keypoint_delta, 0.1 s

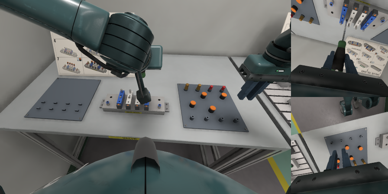R 305 276 255, 0 100 0, -100 0 6, 15. L -13 213 328, 6 64 77, -100 3 6, 32. Base. Head 0 48. Camera 427, 0 74 67, 100 0 0

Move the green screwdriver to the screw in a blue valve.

R500500500 L535500500468499488438501509 B500500500
